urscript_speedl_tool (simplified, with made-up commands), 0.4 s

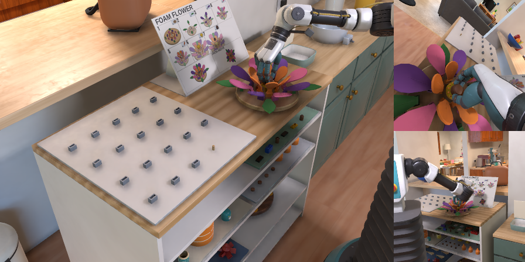R 245 697 1266, 0 100 0, -72 1 -70, 22, tips 14 26 124, 25 62 126, 6 64 125, -10 40 59, -21 40 53. Base. Camera 774, -1 59 81, 100 2 0

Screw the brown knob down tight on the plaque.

speedl(in_tool([0.003, 0.002, -0.002, -0.01, 0.02, 1.47]), a=5)
rq_move(235)
set_thumb([0.000, 0.000, 0.000])
set_index([0.000, 0.000, 0.000])
set_middle([-0.001, -0.002, -0.002])
set_ring([-0.002, 0.003, -0.002])
set_little([-0.001, 0.002, -0.003])
set_base([0.000, 0.000, 0.000])
